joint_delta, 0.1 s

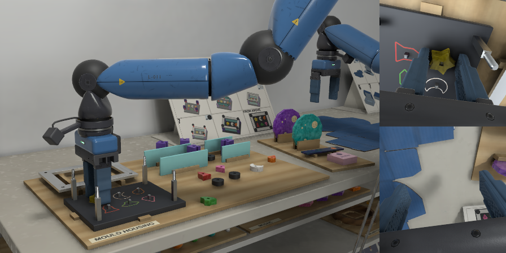R joints 8 11 103 0 -114 -8, 485 -271 141, 0 0 -100, 0 100 0, 94. L joints 49 25 64 0 -89 -143, 410 594 36, 0 0 -100, 100 -7 0, 37. Torso joints 793. Base. Camera -318 960 345, 75 -62 -21, -63 -77 1

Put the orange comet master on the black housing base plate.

L500498508500494500508 B500500500
